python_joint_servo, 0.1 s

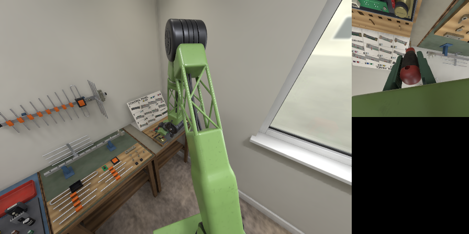R joints -1 34 138 143 47 -20, 754 114 153, 67 44 -60, -71 61 -34, 32. Torso joints 615. Base. Camera 25 170 760, 79 -23 -56, -28 -96 0
arm.servo_j([-0.012, 0.594, 2.412, 2.501, 0.819, -0.344])
arm.gripper.move(0.032)
torso.move(0.615)
base.move(0.000, 0.000, 0.000)

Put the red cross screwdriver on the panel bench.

arm.servo_j([-0.015, 0.660, 2.464, 2.562, 1.029, -0.334])
arm.gripper.move(0.001)
